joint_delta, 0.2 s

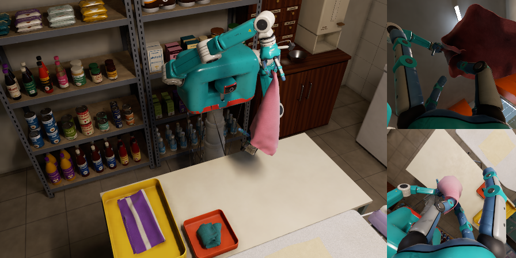R joints 135 12 -73 20 111 -106 137, 482 34 623, 25 18 -95, -2 -98 -19, 0, tips 0 1 123, 76 0 122, 0 10 127, -83 0 119. L joints 26 10 -59 74 43 83 -33, 418 45 265, 38 -11 92, 83 -40 -39, 32, tips 0 23 123, 93 0 112, 0 -22 123, -93 0 112. Torso joints 525. Base. Camera 1444 -677 1307, -72 26 -64, 36 93 -2

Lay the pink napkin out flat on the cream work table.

Rt500509495i500500500m500480488r498500499 L533435507419509558560501t500500500i504500496m500500500r497500497
